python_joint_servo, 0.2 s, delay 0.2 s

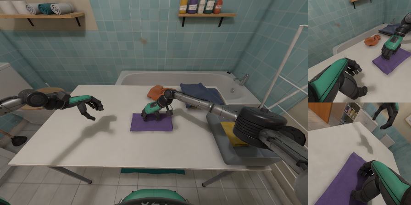R joints 66 21 -83 65 100 -53 -60, 509 18 30, 1 1 -100, -1 100 1, 52, tips 15 13 124, 21 80 125, 4 80 125, -13 81 122, -27 83 109. L joints 21 85 -31 115 90 -40 18, 445 281 168, -8 -35 -94, -98 21 0, 47, tips 15 -16 124, 21 -78 125, 4 -78 125, -12 -78 122, -28 -80 109. Torso joints 314. Base. Head 0 41. Camera 109 0 573, 71 0 -70, 0 -100 0
right.servo_j([1.148, 0.359, -1.440, 1.137, 1.742, -0.919, -1.041])
right.gripper.move(0.052)
right.move_thumb(0.015, 0.013, 0.124)
right.move_index(0.021, 0.080, 0.125)
right.move_middle(0.004, 0.080, 0.125)
right.move_ring(-0.013, 0.081, 0.122)
right.move_little(-0.027, 0.083, 0.109)
left.servo_j([0.366, 1.483, -0.535, 2.012, 1.566, -0.694, 0.310])
left.gripper.move(0.047)
left.move_thumb(0.015, -0.016, 0.124)
left.move_index(0.021, -0.078, 0.125)
left.move_middle(0.004, -0.078, 0.125)
left.move_ring(-0.012, -0.078, 0.122)
left.move_little(-0.028, -0.080, 0.109)
torso.move(0.314)
base.move(0.000, 0.000, 0.000)
head.move(-0.001, 0.721)

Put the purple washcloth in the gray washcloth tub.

right.servo_j([1.140, 0.350, -1.434, 1.111, 1.748, -0.921, -1.065])
left.move_thumb(0.015, -0.015, 0.124)
left.move_middle(0.004, -0.078, 0.126)
left.move_ring(-0.013, -0.078, 0.122)
left.move_little(-0.028, -0.081, 0.109)
